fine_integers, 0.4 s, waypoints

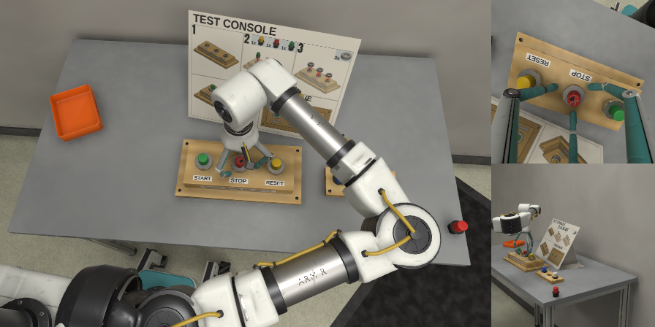R 437 -239 70, -1 0 -100, 7 100 0, 70, tips 0 -41 199, 35 21 199, -35 21 199. Base. Camera 116 -313 871, 37 7 -93, 17 -98 0
43738,-23903,6984,-1044,-31341,-13,6956,0,-4144,19918,3550,2062,19920,-3550,2062,19920,0,0,0

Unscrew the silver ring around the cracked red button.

43683,-23726,6943,-1039,-31350,-24,6933,0,-4087,19932,3544,2028,19938,-3544,2029,19938,4,-2,3
